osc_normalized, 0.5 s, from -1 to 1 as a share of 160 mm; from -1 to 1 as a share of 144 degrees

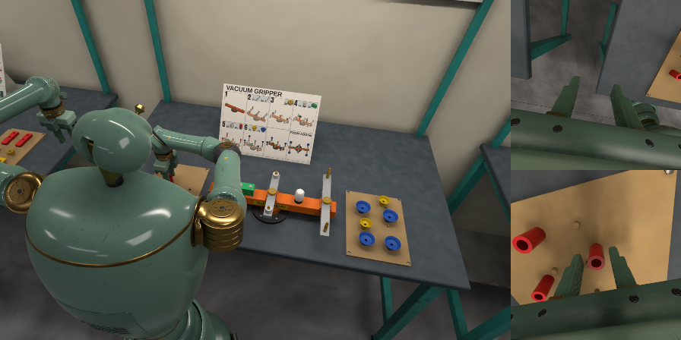R 457 87 43, 0 0 -100, 100 -1 0, 37. L 391 403 242, 0 0 -100, -1 -100 0, 45. Base. Camera -360 -377 1019, 69 10 -72, 17 -99 3

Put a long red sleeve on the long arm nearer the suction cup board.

[0.002, 0.001, -0.004, 0.000, 0.000, 0.000, 0.80, 0.000, 0.000, 0.000, 0.000, 0.000, 0.000, 0.19, 0.000, 0.000, 0.000]
